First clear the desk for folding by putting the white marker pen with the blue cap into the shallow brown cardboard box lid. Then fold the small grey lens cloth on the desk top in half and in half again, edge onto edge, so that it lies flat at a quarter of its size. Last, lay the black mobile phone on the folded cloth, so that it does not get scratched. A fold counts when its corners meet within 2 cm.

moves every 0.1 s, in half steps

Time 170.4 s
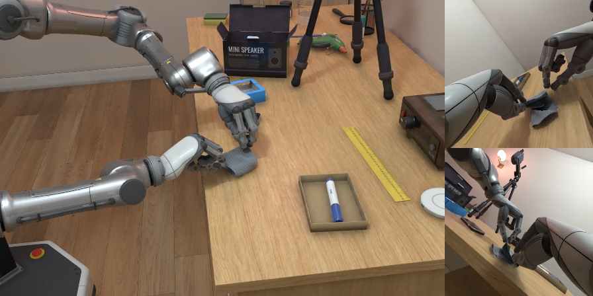C533 R488655473571561535555421528000t517538634i518562635m507547576r489544568e369624402 L504654488526589463448545573000t518454633i526441635m507443634r489453560e422613592

R481474516510500483500i498510500m500500506r500499505 Lt500492497
R486480512507500488500m500500502r500499503 L497498500t500492497
Ri499501500m500499501 Lt500492497
Lt500492497
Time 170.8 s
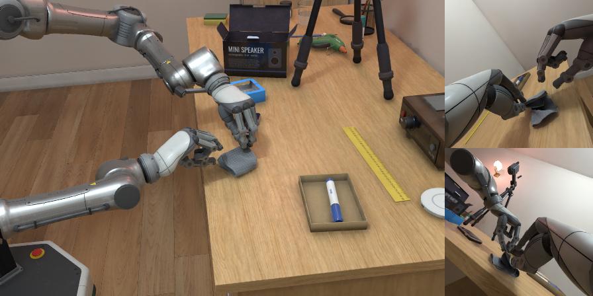C533 R486652475575555537549416525008t516533634i517568635m507547580r489543571e365630403 L504654489526589463448545573000t518454633i526441635m507443634r489453560e422613592

R497498500501500498500 Lt500492497
Lt500492497
Lt500492497
R497500500t500501500i500498500 L497496500t500492497
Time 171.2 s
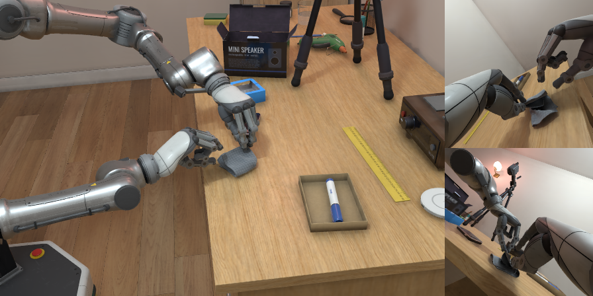C533 R486652475575554537549416524008t516533634i517568635m507547580r489543571e365630403 L504654488526589463448545573000t518454633i526441635m507443634r489453560e422613592

R495504504502498497500 L497492500t500492497
R491510506503498492500t500506499i501493498m500500498r500500498e507496508 L496488499t500492497
R490514507504496491500t500501501i500499500m499500500r501500500e506498512 L496488499t500492497
R490516507506496489500t500503499i501496499r501500500e505500516 L497488498t500492497
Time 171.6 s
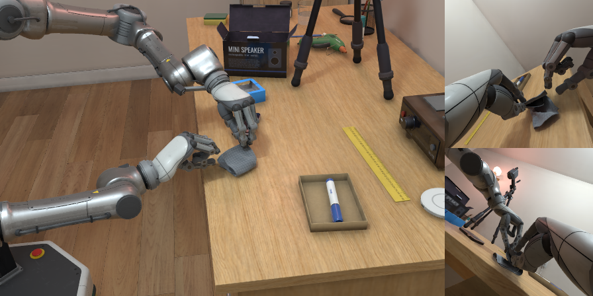C533 R485654476577549540544413523003t516536634i517564635m507547579r490543570e365630404 L504653488526589463448545573000t518454633i526441635m507443634r489453560e422612593

R490514510504496491500t500498501i500503501r500500501e507498518 L497486498t500492497
R492510507504498495500t500499500m500500501e506496515 L496488499t500492497
R495502504502498497500i499503501 Lt500492497
R496500499 L497496500t500492497
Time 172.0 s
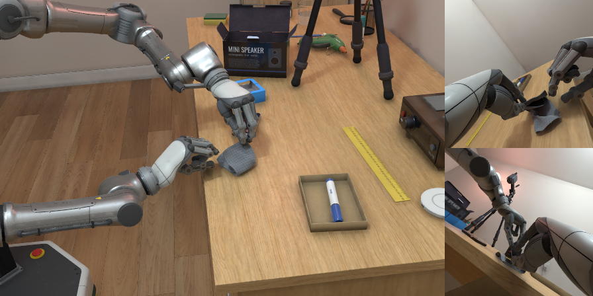C533 R484656478578545543540411522005t516535634i517566636m506547580r489543571e366630407 L504651488526589463448545573000t518454633i526441635m507443634r489453560e422611593

Lt500492497
Lt500492497
Lt500492497
Lt500492497
Lt500492497
R498496499 Lt500492497
Lt500492497
Lt500492497
R497498500 Lt500492497
Lt500492497
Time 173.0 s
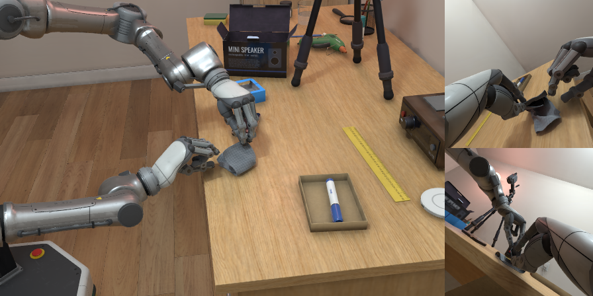C533 R484657477578545543540411522006t516535634i517566636m507547580r489543571e366630407 L504651488526589463448545573000t518454633i526441635m507443634r489453560e422611593

R505498506 Lt500492497
R516498512 Lt500492497
R524498518 Lt500492497
R529498522 Lt500492497
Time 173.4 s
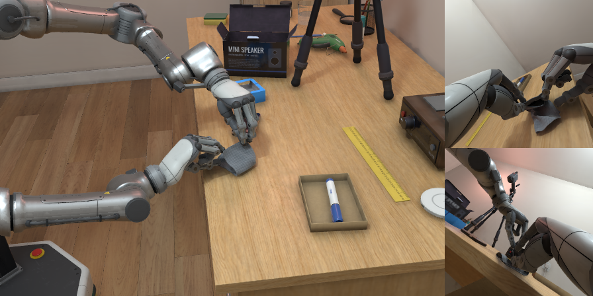C533 R489657480578545543540411522006t516535634i517566636m507547580r489543571e369627412 L504651488526589463448545573000t518454633i526441635m507443634r489453560e422611593

R527498518500502500500 Lt500492497
R522500511 Lt500492497
R515498504 Lt500492497
R509498502 Lt500492497
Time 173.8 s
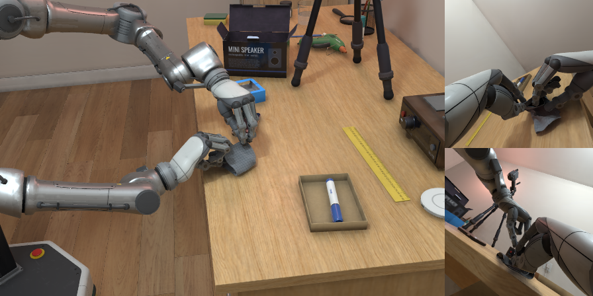C533 R494657482578545543540411521006t516535634i517566636m507547580r489543571e374622421 L504651488526589463448545573000t518454633i526441635m507443634r489453560e422611593

R504498501 Lt500492497
Lt500492497
Lt500492497
Lt500492497
Lt500492497
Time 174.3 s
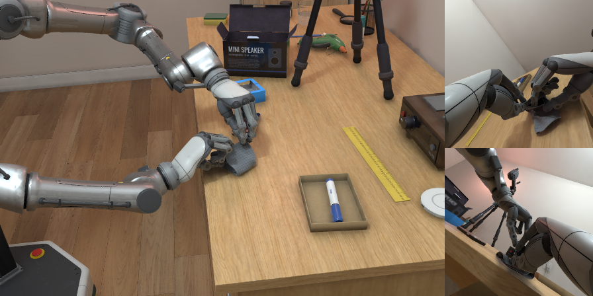C533 R495657482578545542540411521006t516535634i517566636m507547580r489543571e375621424 L504651488526589463448545573000t518454633i526441635m507443634r489453560e422611593

Lt500492497
Lt500492497
R494496498 Lt500492497
Lt500492497
Lt500492497
Lt500492497
Lt500492497
Lt500492497
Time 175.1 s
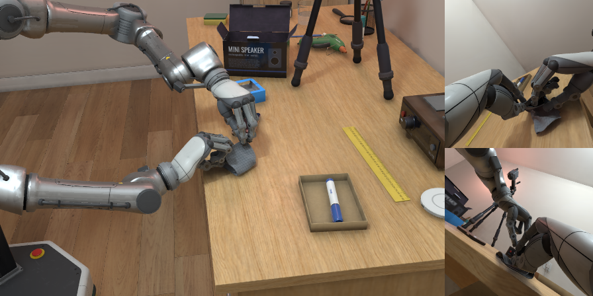C533 R494657482578545542540411521006t516535634i517566636m507547580r489543571e375621423 L504651488526589463448545573000t518454633i526441635m507443634r489453560e422611593

R498496499499498502500 Lt500492497
R501498498498498503500 Lt500492497
R501498498496498505500 Lt500492497
R498498499498498503500 Lt500492497
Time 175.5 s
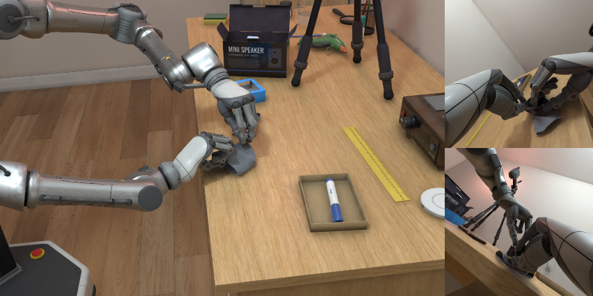C533 R495658482577548543542412523006t516535634i517566636m507547580r489543571e376619424 L504651488526589463448545573000t518454633i526441635m507443634r489453560e422611593

Lt500492497
Lt500492497
Ri500499500 Lt500492497
Rt500503500i500495500 Lt500492497
Rt501504500i501494500 Lt500492497
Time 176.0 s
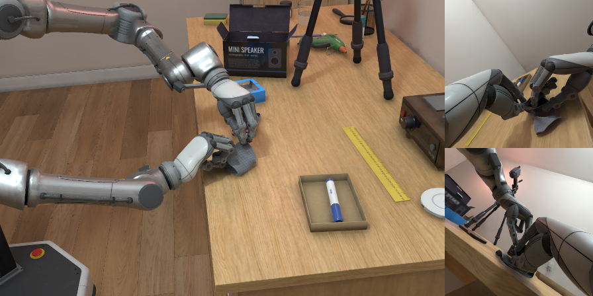C533 R495658482576548543542412524003t516536634i517564636m507547580r489543571e376619424 L504651488526589463448545573000t518454633i526441635m507443634r489453560e422611593

Ri501494500 Lt500492497
Rt501504501i501494500 Lt500492497
Ri500494500 Lt500492497
Rt501504500i501494499 Lt500492497
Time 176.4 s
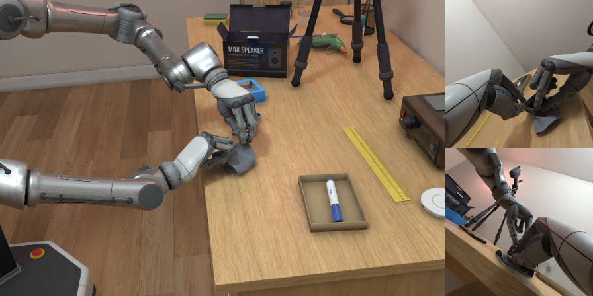C533 R495658482576548543542412524000t517540635i518557636m506547580r489543571e376619424 L504651488526589463448545573000t518454633i526441635m507443634r489453560e422611593

Rt501506499i501493498 Lt500492497
Rt501507499 Lt500492497
Rt500504499i500497499 Lt500492497
R494496498t501510497i501491497m500500499r500500499 L497502500498500499500t500492497
R490496497499498502500t502515495i503485495m500500496r500500497 L496506502497500498500t500492497
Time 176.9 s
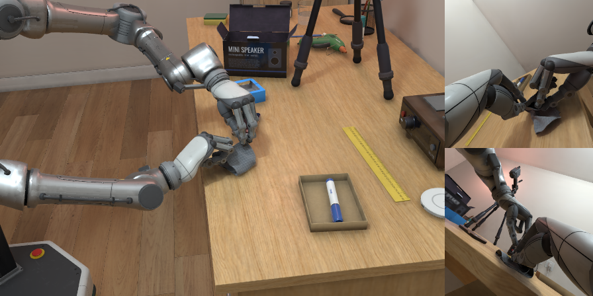C533 R495658482576549543542413524000t517541635i518555636m506547580r489543571e376619423 L504652488526589463448546572000t518454633i526441635m507443634r489453560e422611593

R486496495499496502500t502518493i503483493 L494510501497500498500t500492497
R485496494499496502500t502518494m500500496r500500497 L494512501497500498500t500492497
R485498494t502517494m500500497r500500497 L496514502495500496500t500492497
R486496495500496500500t502517494m500500497r500500497 L495512504t500492497
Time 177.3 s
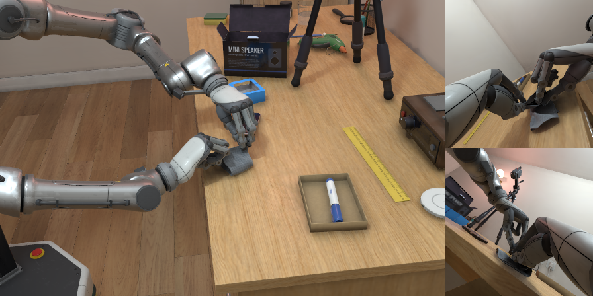C533 R493658481575550544543413526000t517542635i520556636m506547575r489544566e375620418 L503655489528587460449549571000t518454633i526441635m507443634r489453560e420615593

R490496497t502517494m500500497r500500497 L496506502497500498500t500492497
Rt502517494m500500497r500501497 Lt500492497
Rt502517494m500500497r500501497 Lt500492497
Rt502517494m500500497r500501497 L497498500t500492497
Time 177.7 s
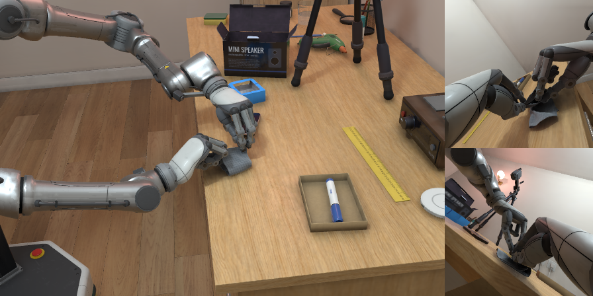C533 R492658481574550545542413526000t517542635i520556636m507547571r489544563e375620417 L503655489528587459450550571000t518454633i526441635m507443634r489453560e419617593

Rt502517494m500500497r500501498 Lt500492497
Rt502517494m500501498r500501498 Lt500494498i499504499m500503499r500501501
Rt502517494r500502499 Lt499501500i499499499m500498500r500502505
Rt502517494m500501499 Lt499508501i499495500m500494501r500503508
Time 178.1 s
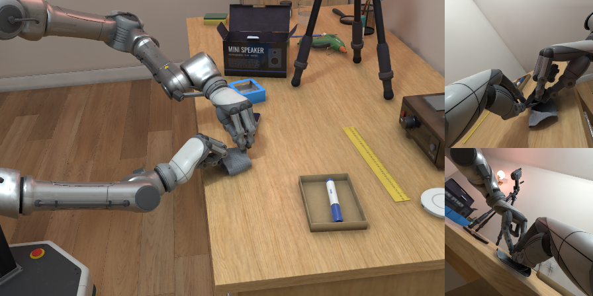C533 R492658481574550545542413526000t517542635i520556636m507548568r489546560e375620417 L503656489528587459450550571000t518455633i526441635m507441634r489455563e418617593

Rt502517494 Lt498509501i500494500m500493501r500500507
Rt502517494 Lt499509501r500501506
Rt502517494 Lt499504500r500501504
Rt502517494 L492494507503500502500t500501500
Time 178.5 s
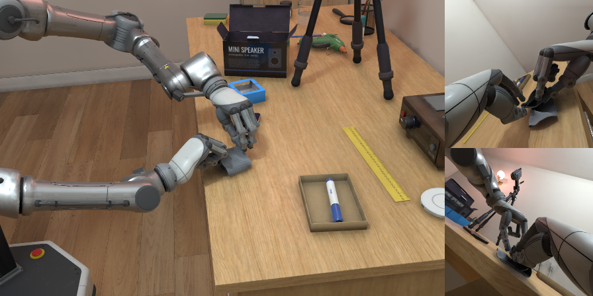C533 R492658481574550545542413526000t517542635i520556636m507548568r489547560e375620417 L503656489528587459449549571012t516464634i526435635m507435635r489456571e418617593

Rt502517494 L483488520508500503500
R496496499t502517494 L474484531511500506500
Rt502517494 L470482537513500510500
Rt502517494 L466484535518500513500
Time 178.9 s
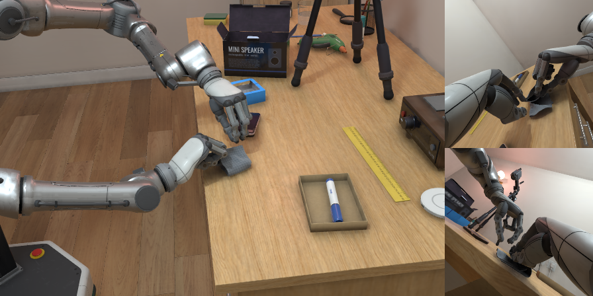C533 R492658481574550545542413526000t517542635i520556636m507548568r489547560e375620416 L498653496523591467447541574012t516464634i526435635m507435635r489457571e417607598

Rt502517494 L467486530522500517500
Rt502517494 L467486530526500519500
Rt502517494 L465486534530500520500
Rt502517494 L461486536532500521500
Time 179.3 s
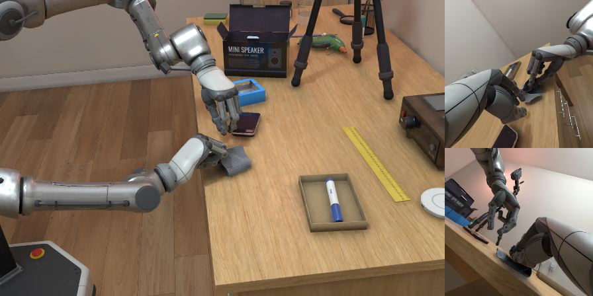C533 R492658481574550545542413526000t517542635i520556636m507548568r489547560e375620416 L491651503512598483443521579012t516463634i526435635m507435635r489457571e420586601

Rt502517494 L461486536530500523500e525362476
Rt502517494 L461484536530500523500
Rt502517494 L461486536533500522500
R496498499t502517494 L462488534532500521500
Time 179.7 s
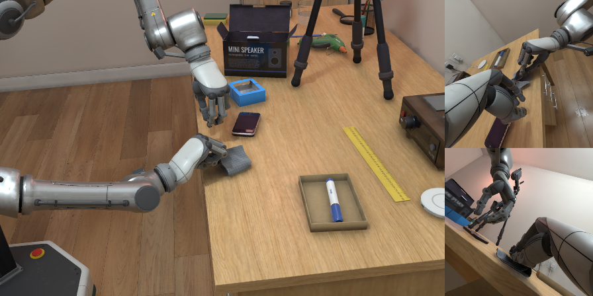C533 R492658480574550545542413526000t517542635i520556636m507548568r489547560e375619417 L483649511496600506442493581012t516463634i526435635m507435635r489457571e425559595

Rt502517494 L466486532527500520500
Rt502517494 L471488528521500516500
Rt502517494 L478490519514502511500
Rt502517494 L486494512510502507500
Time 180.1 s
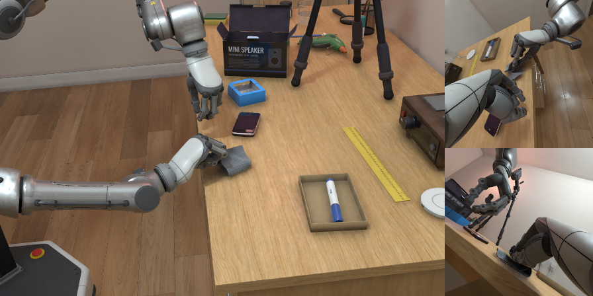C533 R492658481574550545542413526000t517542635i520556636m507548568r489547560e375620417 L477647518484596522444473579012t516463634i526435635m507435635r489457571e425552591

Rt502517494
Rt502517494 L496496502
Rt502517494
Rt502517494
Rt502517494
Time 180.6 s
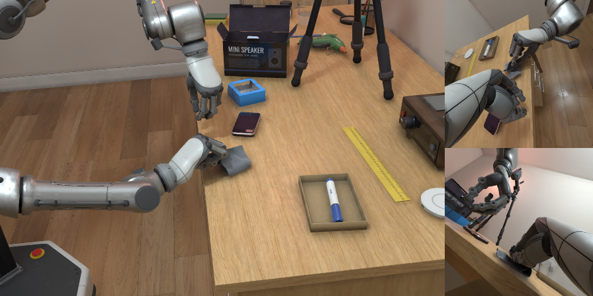C533 R492658480574550545542413526000t517542635i520556636m507548568r489547560e375620417 L476647518484596523445472578012t516463634i526435635m507435635r489457571e426553592

Rt502517494 Li500499500
Rt502517494 Lt501493500i501488502m500492503r500500502
Rt502517494 Lt506470493i503453498m501471506r499500520
Rt502517494 Lt511447480i504429484m500427495r496468553
Rt502517494 Lt512444471i502430472m498413476r493412548
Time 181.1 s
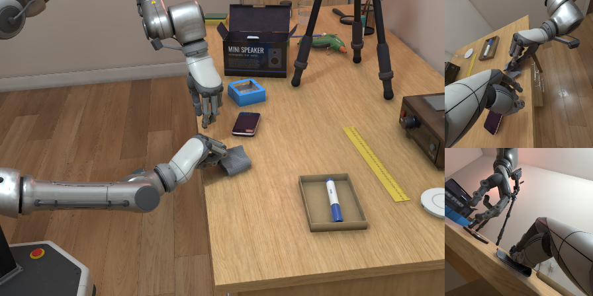C533 R492658480574550545542413526000t517542635i520556636m507548568r489547560e375620417 L477647518484596523445472578024t521437629i529391634m508402642r488456596e426553592

Rt502517494 Li500457474m497437473r493391513
Rt502517494 Lt505480483i499481483m498472480r495417480
Rt502517494 Li499492491m499491491
Rt502517494 Lt501496495i500496495m500494494r500492492
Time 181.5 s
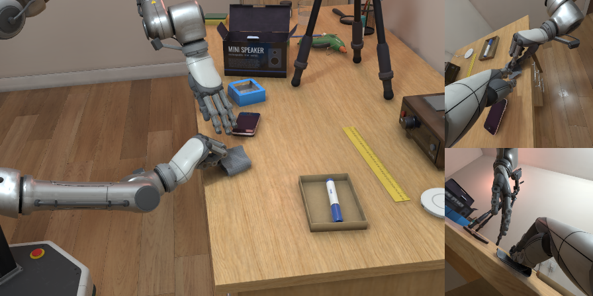C533 R492658480574550545542413526000t517542635i520556636m507548568r489547560e375620417 L477647518484596523445472578039t530398603i529348607m505338614r481345608e426553592

Rt502517494 L496498502r500498497
Rt502517494 L498506499500500493500t500499499
Rt502517494 L500514497502500487500r500499499
Rt502517494 L500522493503500480500
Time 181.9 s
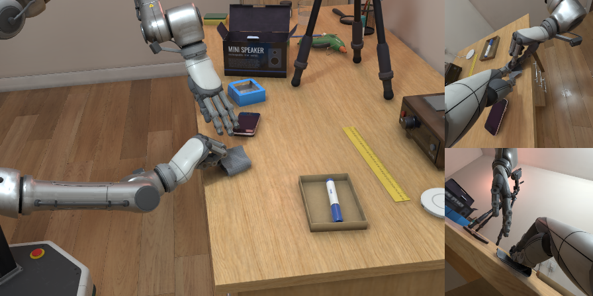C533 R492658480574550545542413526000t517542635i520556636m507548568r489547560e375620417 L477649518488596524443474578040t530396601i529345604m505335610r481343605e426555593

Rt502517494 L502528491504502475500
Rt502517494 L503532490503502472500
Rt502517494 L503532490503502472500
Rt502517494 L502528491504502478500
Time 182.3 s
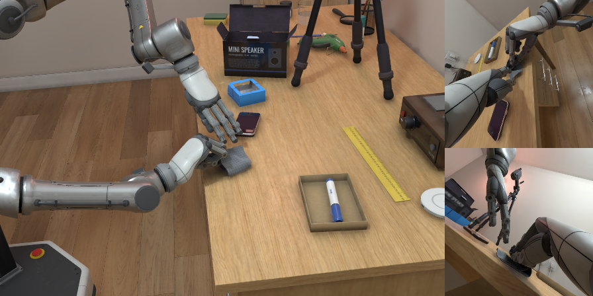C533 R492658481574550545542413526000t517542635i520556636m507548568r489547560e375620417 L479656516506596526440483578040t530396601i529345604m505335610r481343605e425571597

Rt502517494 L500520493502502484500
Rt502517494 L498516496502502491500
Rt502517494 L497514498
Rt502517494 L498514499
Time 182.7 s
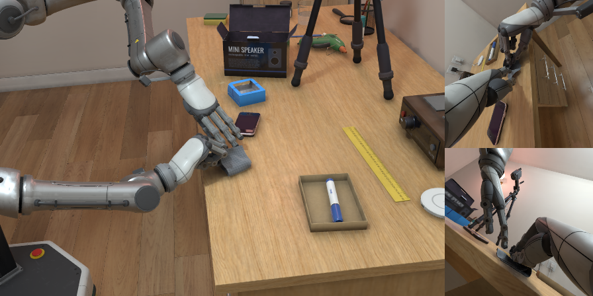C533 R492658480574550545542413526000t517542635i520556636m507548568r489547560e375619417 L480660515513595527439486578040t530396601i529345604m505335610r481343605e424581598

Rt502517494 L500512500
Rt502517494 L498514499
Rt502517494 L497512500
Rt502517494 L497506500
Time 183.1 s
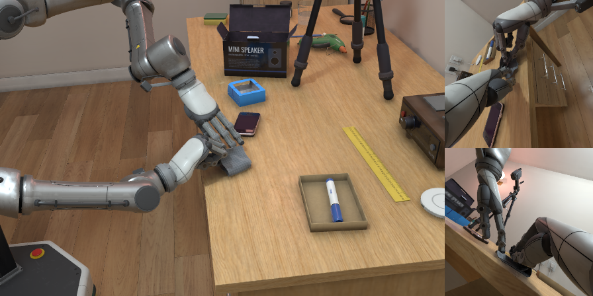C533 R492658480574550545542413526000t517542635i520556636m507548568r489547560e375620417 L480664514513595528439486578040t530396601i529345604m505334610r481343605e424585598

Rt502517494
Rt502517494
Rt502517494
Rt502517494
R492496504500498500500t502517494
R488496509t502517494
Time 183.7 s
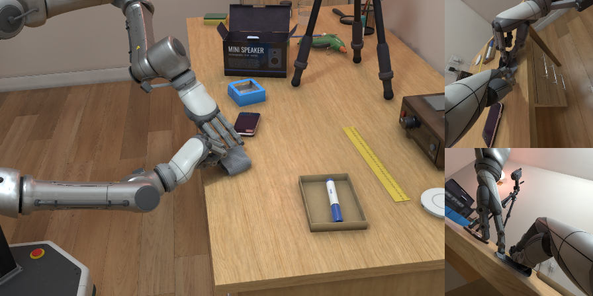C533 R492658481574550546542413526000t517542635i520556636m507548568r489547560e375620417 L480664514513595527440486578040t530396601i529345604m505334610r481343605e424585598

R489498512500498500500t502517494
R488498513500496500500t502517494
R488498513t502517494
R488496509500496500500t502517494
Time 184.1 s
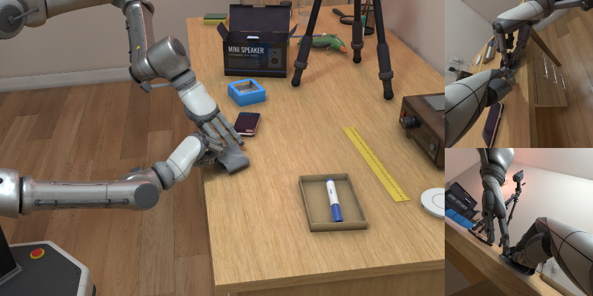C533 R490658484573550547542413527000t517542635i520556636m507548568r489547560e374620416 L480664514513595527440486578040t530396601i529345604m505334610r481343605e424585598

R492496504t502517494
Rt502517494
Rt502517494
Rt502517494
Rt502517494
R494498501t502517494
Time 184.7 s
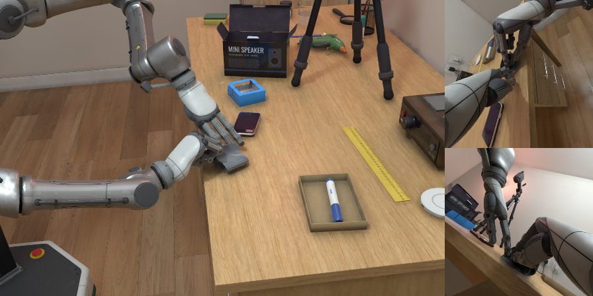C533 R489658484572550548541413528000t517542635i520556636m507548568r489547560e374620416 L480664514513595527440486578040t530396601i529345604m505334610r481343605e424585598

R492500504t502517494
R492502504t502517494
R495504504t502517494
R496506502t502517494
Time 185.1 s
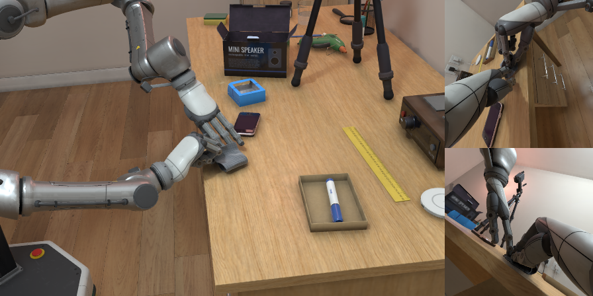C533 R489659485572550548542413528000t517542635i520556636m507548568r489547560e374621416 L480664514513595527440486578040t530396601i529345604m505334610r481343605e424585598

R494506501t502517494
R494504501t502517494
Rt502517494
Rt502517494
Rt502517494
Rt502517494
Rt502517494 Li500499500
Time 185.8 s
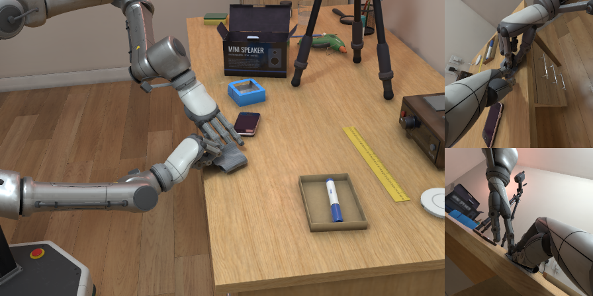C533 R488660485572550548541413528000t517542635i520556636m507548568r489547560e374621417 L480664514513595527439486578040t530396601i529346605m505334610r481343605e424585598

Rt502517494 L497494500
Rt502517494 L498486503
Rt502517494 L497486508
Rt502517494 L496494512
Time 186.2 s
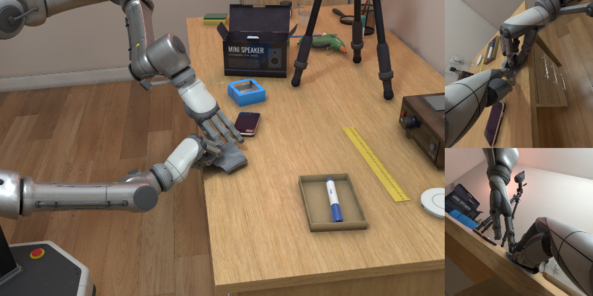C533 R488660485572550548541413528000t517542635i520556636m507548568r489547560e374621417 L480662515513595527440486578040t530396601i529345605m505334610r481343605e424583598

Rt502517494 L496502512i500500499
Rt502517494 L498508506
Rt502517494 L499508502i500501500
Rt502517494 L497504500
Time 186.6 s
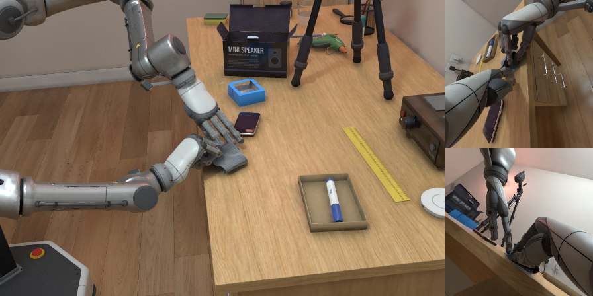C533 R488660485572550548541413528000t517542635i520556636m507548568r489547560e374621417 L480664517513595527439486578040t530396601i529345604m505334610r481343605e423583599

Rt502517494
Rt502517494 Li500499500
Rt502517494 Li500499500
R497496500t502517494
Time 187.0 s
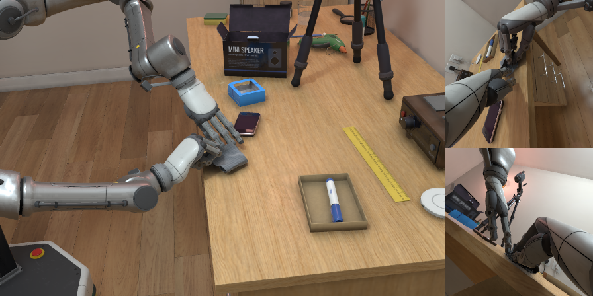C533 R488660485572550548541413528000t517542635i520556636m507548568r489547560e374621417 L480664517513595527439486578040t530396601i529344604m505334610r481343605e423583599

R496492502t502517494
R495490504t502517494
R494492508t502517494
R493498510t502517494
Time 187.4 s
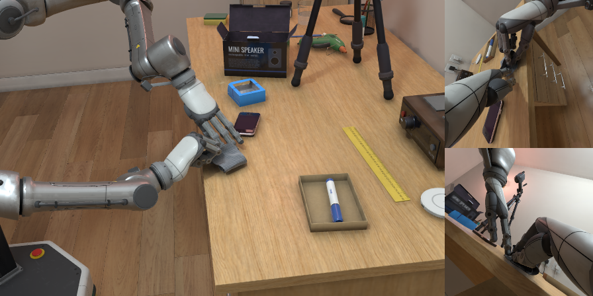C533 R488659486572550548542413528000t517542635i520556636m507548568r489547560e374621417 L480664517513595527439486578040t530396601i529345605m505334610r481343605e423583599

R495504506t502517494
R496506502t502517494
Rt502517494
Rt502517494
